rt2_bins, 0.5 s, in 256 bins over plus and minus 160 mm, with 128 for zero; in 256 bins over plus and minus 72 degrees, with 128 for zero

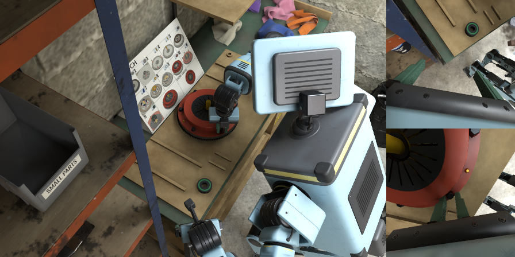R 431 -13 73, 0 0 -100, -84 -54 0, 21. L 289 398 154, 33 -35 -88, -72 -70 0, 110. Base. Camera 89 724 1237, 31 -48 -82, -84 -55 0

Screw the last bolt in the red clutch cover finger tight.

0 125 125 128 128 128 196 207 128 128 128 128 128 128 0 128 128 128
